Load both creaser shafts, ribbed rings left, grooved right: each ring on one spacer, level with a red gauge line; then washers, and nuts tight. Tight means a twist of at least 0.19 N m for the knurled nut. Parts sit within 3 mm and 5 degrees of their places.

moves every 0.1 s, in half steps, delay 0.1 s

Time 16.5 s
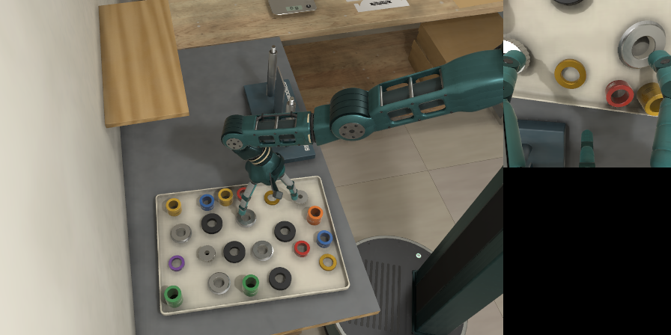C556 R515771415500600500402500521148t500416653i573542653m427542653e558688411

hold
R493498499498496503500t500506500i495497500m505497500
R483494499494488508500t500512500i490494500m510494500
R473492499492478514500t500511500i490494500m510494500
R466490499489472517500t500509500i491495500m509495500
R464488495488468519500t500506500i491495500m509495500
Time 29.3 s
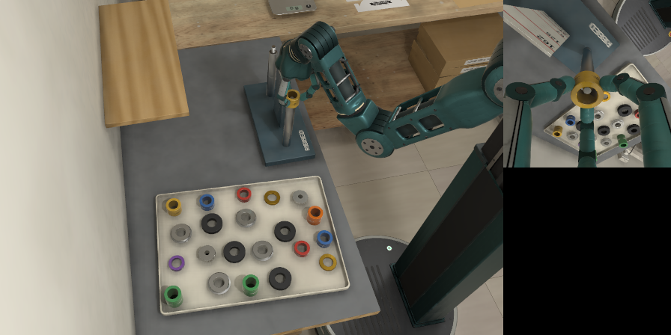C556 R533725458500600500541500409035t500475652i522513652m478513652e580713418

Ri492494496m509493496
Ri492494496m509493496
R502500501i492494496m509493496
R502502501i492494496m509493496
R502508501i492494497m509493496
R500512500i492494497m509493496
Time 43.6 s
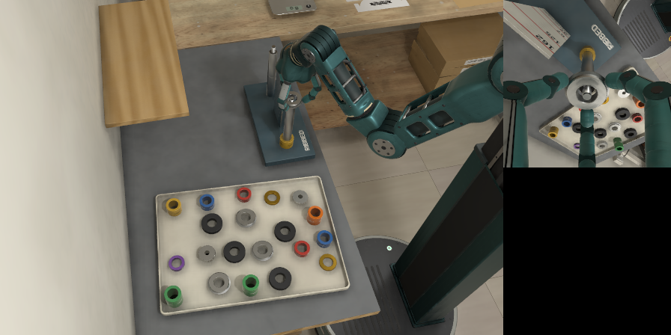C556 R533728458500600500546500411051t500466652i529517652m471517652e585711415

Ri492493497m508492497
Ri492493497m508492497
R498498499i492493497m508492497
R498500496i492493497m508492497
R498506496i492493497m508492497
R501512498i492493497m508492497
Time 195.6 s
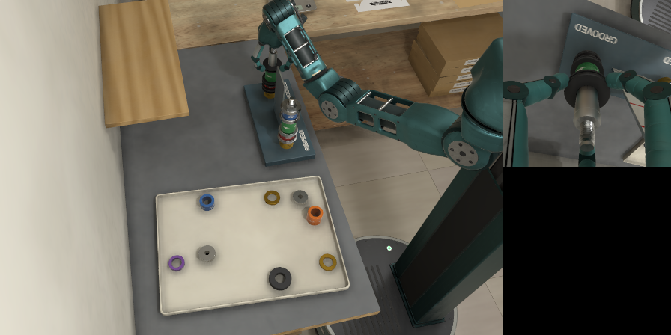C556 R522743507500600500500500400050t500467652i529517652m471517652e562720450

R499470502t500499500i501501500
R498444503t500498500i501501500m499501500
R498416503t500498500i502501500m498501500
R497404498t500495500i504502500m496503500
R486420479500494500500
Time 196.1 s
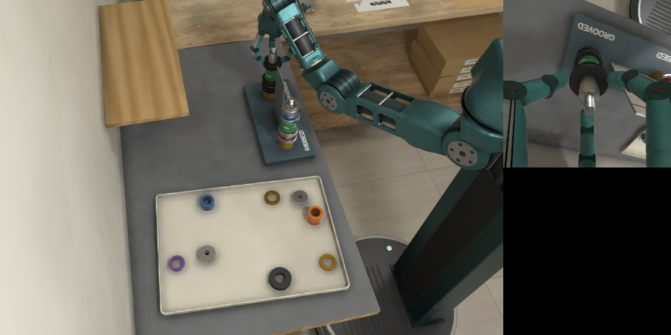C556 R522731507500600500500500400055t500464652i531518652m469518652e560712452

R475450458500488500500t500497500m497502500
R462488435500480500500t500498500
R452518418500476500500
R453540410498474499500
R459548410498474499500
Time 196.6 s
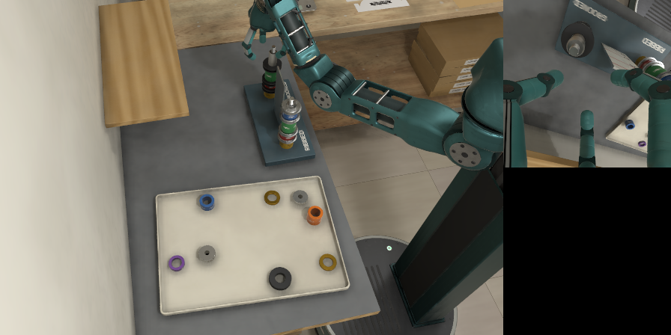C556 R513723492499600500516500401064t500459652i535520652m465520652e553712444

R465554412500474500500
R467554411500474500500
R470554408500474500500
R471552407498472499500
R469552406498472499500
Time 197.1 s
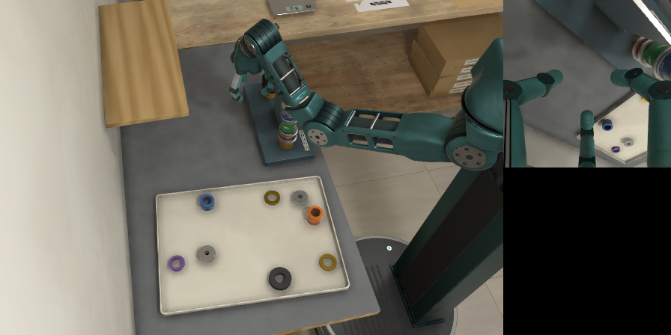C556 R505735470500600501537501407064t500459652i535520652m465520652e551725431

R467550406500470500500
R463546408501470498500
R461544409501470498500
R459544410500470500500
R457544409499470502500
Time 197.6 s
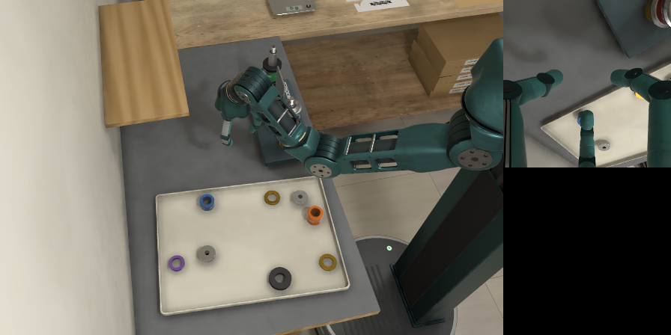C556 R494750443501600502563501423064t500459652i535520652m465520652e551737413

R454542409500470500500
R451540409500470500500
R453538410499472502500
R455536415497474500500
R464530429497480500500
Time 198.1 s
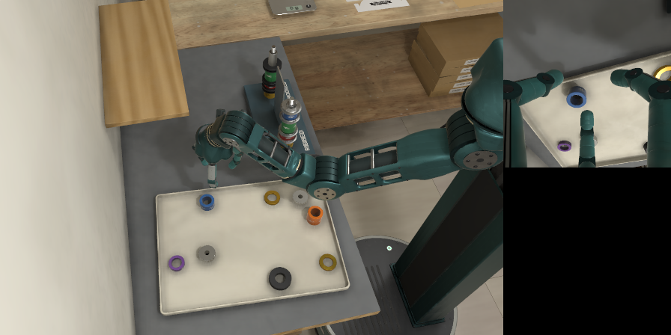C556 R482761418501600501582500442064t500459652i535520652m465520652e550739401

R475520448498486503500
R486510472498492503500
hold
hold
hold
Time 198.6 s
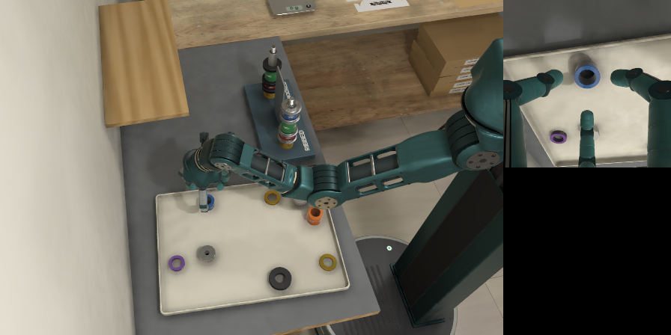C556 R477765409500600500587500450064t500459652i535520652m465520652e550739397

R500514500t500502500i498499500m502499500
R500530500t500505500i496497500m504498500
R500538500
R500538503t500505500i496498500m504498500
R500536503t500501500i499499500m501499500
